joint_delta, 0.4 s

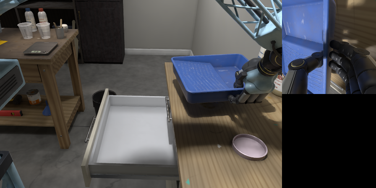R joints 77 62 -11 68 50 62 61, 318 -814 1009, 54 7 -84, -83 -12 -54, 0, tips 0 -14 175, 30 10 178, 0 10 178, -30 10 178. Torso joints 660. Camera -374 -472 1443, 84 2 -54, 3 -100 1

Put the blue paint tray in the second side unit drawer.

R502498501500500505500499t500517492i500490496m500490496r500490496
